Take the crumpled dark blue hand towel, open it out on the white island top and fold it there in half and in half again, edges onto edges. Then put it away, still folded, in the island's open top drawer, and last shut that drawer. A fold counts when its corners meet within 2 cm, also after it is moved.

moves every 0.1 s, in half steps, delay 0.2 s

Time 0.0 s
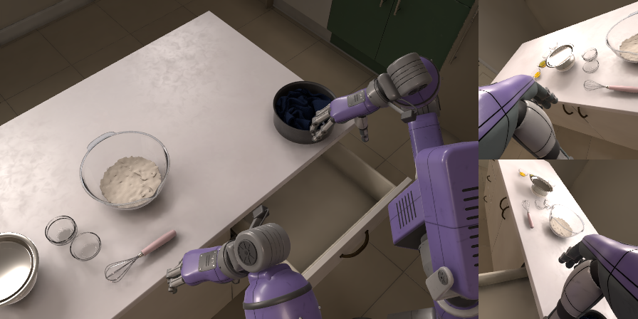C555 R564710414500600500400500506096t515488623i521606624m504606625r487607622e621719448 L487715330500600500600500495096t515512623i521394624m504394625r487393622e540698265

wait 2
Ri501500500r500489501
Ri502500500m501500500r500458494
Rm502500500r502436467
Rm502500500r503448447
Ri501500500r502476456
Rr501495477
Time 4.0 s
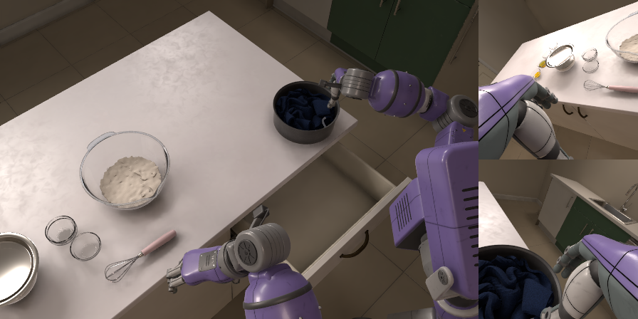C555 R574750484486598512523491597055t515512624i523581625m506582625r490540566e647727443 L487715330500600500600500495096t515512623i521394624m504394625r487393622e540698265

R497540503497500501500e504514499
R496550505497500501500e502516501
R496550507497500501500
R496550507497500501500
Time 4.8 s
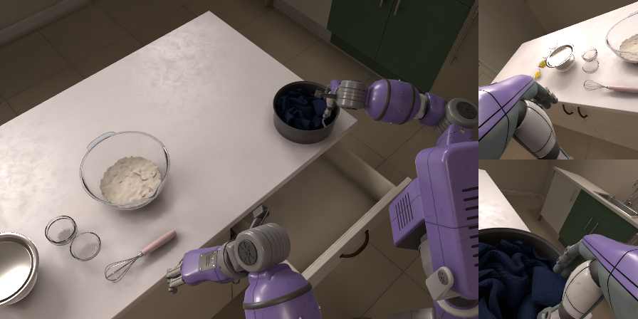C555 R573765486485598509523494597055t515512624i523581625m506582625r490540566e648730442 L487715330500600500600500495096t515512623i521394624m504394625r487393622e540698265

R501500498
Rt500503500i500497500m500497500
Rt500505500i500495500m500495500
Rt500505500m500495500
Rt500505500i500495500m500495500
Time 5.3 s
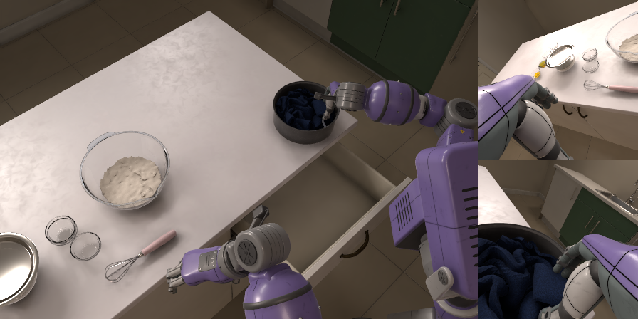C555 R573766486484598509523495597054t515512624i523581625m506582625r490540566e648730442 L487715330500600500600500495096t515512623i521394624m504394625r487393622e540698265

Rt500504500i500495500m500495500
Rt500504500i500495500m500495500
Rt500504500i500495500m500495500
Rt500504500i500495500m500495500
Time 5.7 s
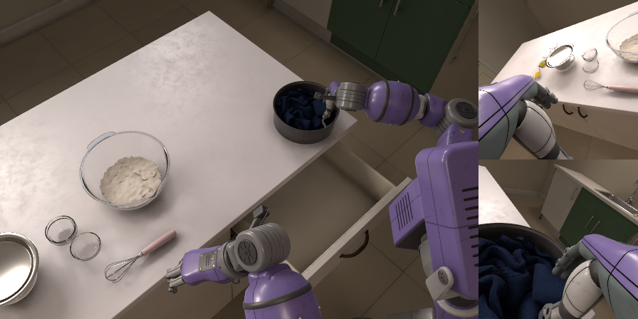C555 R573766486484598509523495597042t515518624i523575625m506575625r490540566e648730442 L487715330500600500600500495096t515512623i521394624m504394625r487393622e540698265

Rt500504500i500495500m500495500
Rt500504500i500495500m500495500
Rt500504500i500495500m500495500
Rt500505500i500495500m500495500
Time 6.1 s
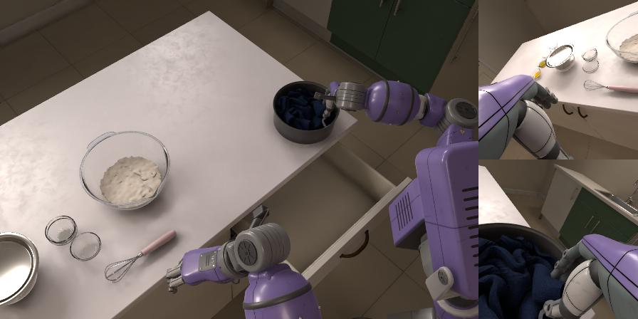C555 R573766486484598509523495597031t515523624i523569625m506569625r490540566e648730442 L487715330500600500600500495096t515512623i521394624m504394625r487393622e540698265

Rt500505500i500495500m500495500
Rt500505500i500495500m500495500
Rt500505500i500495500m500495500
Rt500505500i500495500m500494500
